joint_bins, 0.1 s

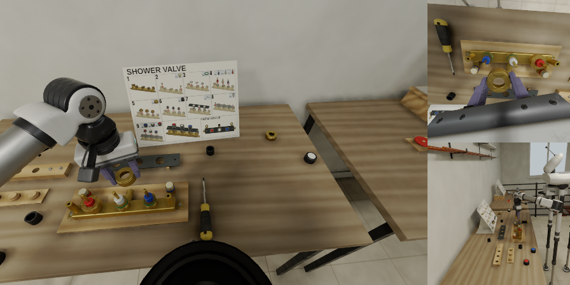R joints -100 99 71 130 70 98 132, 528 189 166, 0 -1 -100, -27 96 -1, 46. Torso joints 594. Base. Head -6 47. Camera 249 -8 565, 68 -7 -73, -10 -100 0

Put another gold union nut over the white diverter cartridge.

123 125 136 130 136 123 132 79 131 128 128 128 128 128
